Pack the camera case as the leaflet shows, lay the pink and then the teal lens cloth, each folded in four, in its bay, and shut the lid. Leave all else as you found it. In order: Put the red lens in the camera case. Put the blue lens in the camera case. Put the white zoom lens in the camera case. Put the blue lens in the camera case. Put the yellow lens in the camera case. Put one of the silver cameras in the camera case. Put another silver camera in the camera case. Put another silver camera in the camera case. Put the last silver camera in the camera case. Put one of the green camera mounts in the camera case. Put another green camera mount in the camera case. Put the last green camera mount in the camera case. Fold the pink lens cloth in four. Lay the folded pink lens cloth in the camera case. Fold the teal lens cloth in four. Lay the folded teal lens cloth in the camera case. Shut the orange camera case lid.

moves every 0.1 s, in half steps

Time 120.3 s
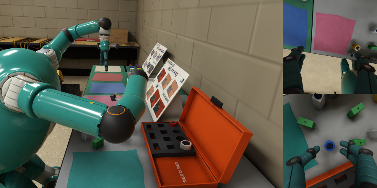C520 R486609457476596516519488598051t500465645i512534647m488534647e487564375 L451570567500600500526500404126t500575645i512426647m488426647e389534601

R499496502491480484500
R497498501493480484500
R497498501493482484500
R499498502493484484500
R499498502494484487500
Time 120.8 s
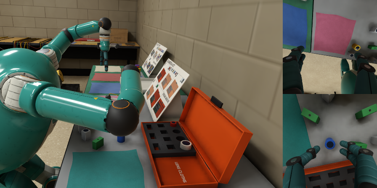C520 R486609457490599506500494600051t500465645i512534647m488534647e490562380 L451570567500600500526500404126t500575645i512426647m488426647e389534601

R498498499496486490500
R500498500495490491500
R499498502497492492500
R497500501497492492500
R498500499498494495500
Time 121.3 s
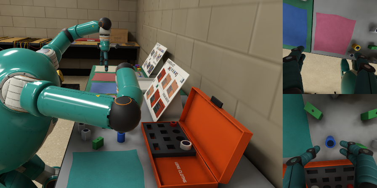C520 R485608457498600501489499599051t500465645i512534647m488534647e491561383 L451570567500600500526500404126t500575645i512426647m488426647e389534601

R500500500499496497500
R500500500499496497500
R500500500
hold
hold
R500506500
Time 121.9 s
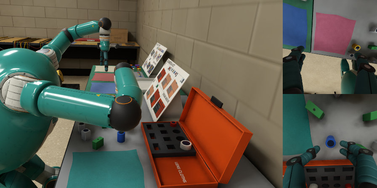C520 R485608457500600500486500599051t500465645i512534647m488534647e491561383 L451570567500600500526500404126t500575645i512426647m488426647e389534601

R500512500500502500500
R499520502
R499526502
R500530500
R500528500
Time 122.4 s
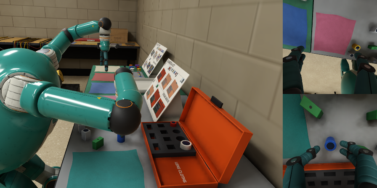C520 R486614457500600500487500599051t500465645i512534647m488534647e491564383 L451570567500600500526500404126t500575645i512426647m488426647e389534601

R500522500
R500516500
R500508500
hold
hold
Rt500505500i500495500m500495500
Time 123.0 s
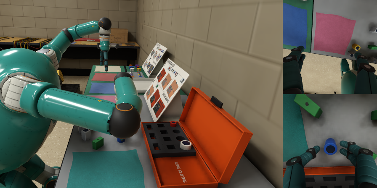C520 R485618457500600500487500599051t500465645i512534647m488534647e491566383 L451570567500600500526500404126t500575645i512426647m488426647e389534601

hold
Rt500505500i500495500m500495500
Rt500505500i500495500m500495500
Rt500505500i500495500m500495500
Rt500505500i500495500m500495500
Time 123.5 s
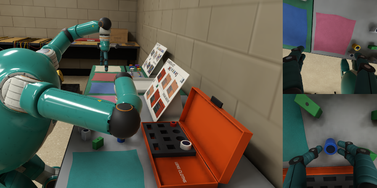C520 R486618457500600500487500599037t500472645i512527647m488527647e491566383 L451570567500600500526500404126t500575645i512426647m488426647e389534601

Rt500505500i500495500m500495500
Rt500505500i500495500m500495500
Rt500505500i500495500m500495500
Rt500499500i500500499m500495500
Rt500502499i500498499m500499499
Rt500505498i500496499m500497499
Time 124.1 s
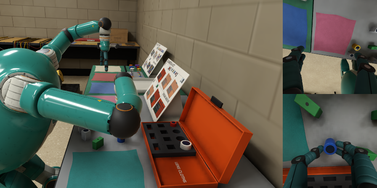C520 R486618457500600500487500599029t500476646i512523646m488521647e491566383 L451570567500600500526500404126t500575645i512426647m488426647e389534601

Rt500507498
Ri500496499
Rm500496499
Ri500495499
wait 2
R500498500
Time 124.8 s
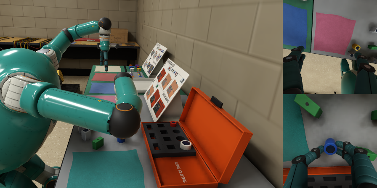C520 R486618457500600500487500599027t500478645i512522647m488521647e491566383 L451570567500600500526500404126t500575645i512426647m488426647e389534601

R500496500
R500494500
R500492500
R500492500
R500494500
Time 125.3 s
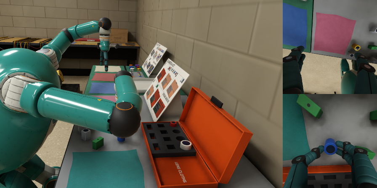C520 R486616457500600500487500599027t500478645i512522647m488521647e491565383 L451570567500600500526500404126t500575645i512426647m488426647e389534601

R499496502
Rt500506499
Rt500507498i500494498m500495498
Rt500508498m500494498
hold
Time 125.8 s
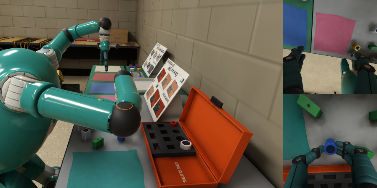C520 R485616458500600500487500599027t500478645i512522646m488521646e491565383 L451570567500600500526500404126t500575645i512426647m488426647e389534601

R500494500m500495499
R500488500
R500478500
R501468498
R504460500e501472503
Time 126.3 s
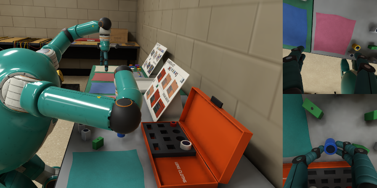C520 R486610457500600500487500599026t500478645i512522646m488521647e491563383 L451570567500600500526500404126t500575645i512426647m488426647e389534601

R512456503
R529466507
R549478511
R563490515498500499500
R571496518
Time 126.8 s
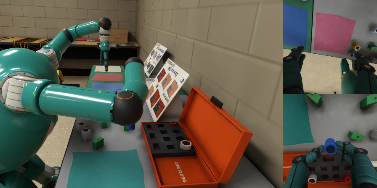C520 R498603460500600500487500599026t500478645i512522646m488521647e492558386 L451570567499600500526500404126t500575645i512426647m488426647e389534601

R573500516
R573500516
R573500516
R573500516
R573500516
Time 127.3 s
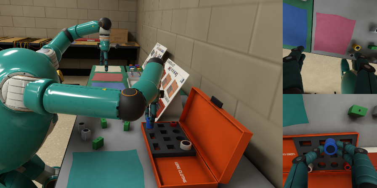C520 R518603465499600499487501599026t500478645i512522646m488521647e494559395 L451570567500600500526500404126t500575645i512426647m488426647e389534601

R573500516e506492535
R573500516e505490541
R572500518e503494546
R574500519e502492555
R572502518
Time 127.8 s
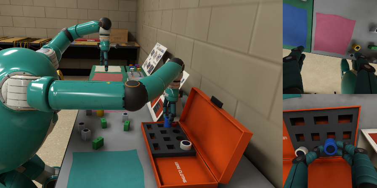C520 R539603469499600499487500599026t500478645i512522646m488521647e496557408 L451570567500600500526500404126t500575645i512426647m488426647e389533601

R563504515
R548510510
R527518507
R510526502
R503522499
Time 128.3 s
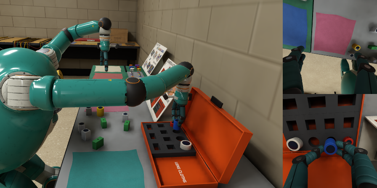C520 R548608471500600499487501599026t500478645i512522646m488521647e495558419 L451570567500600500526500404126t500575645i512426647m488426647e389533601

R500514500501500498500
R499506502
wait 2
R500500500
R501502503
R500504504
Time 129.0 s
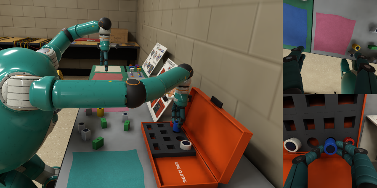C520 R548610472500600500487500599026t500478645i512522646m488521647e496559419 L451570567500600500526500404126t500575645i512426647m488426647e389533601

R501504503
R500504500
R500504500
R500506500
R499508502
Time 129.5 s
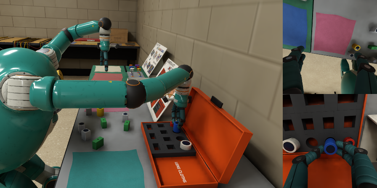C520 R548611472500600500487500599026t500478645i512522646m488521647e495560419 L451570567500600500526500404126t500575645i512426647m488426647e389533601

R499508502
R500508500
R500508500
R500508500
R500506500
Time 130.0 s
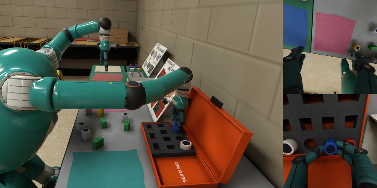C520 R548613472500600500487501599026t500478645i512522646m488521647e495561419 L451570567500600500526500404126t500575645i512426647m488426647e389533601

R500506500
R500508500
R500508500
R500508500
R498508499
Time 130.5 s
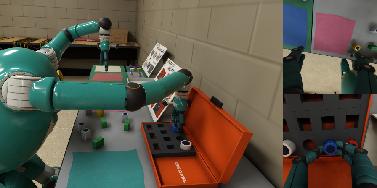C520 R548615472500600500487500599026t500478645i512522646m488521647e495562419 L451570567500600500526500404126t500575645i512426647m488426647e389533601

R498508499
R501508498
R501508498
R500500500
hold
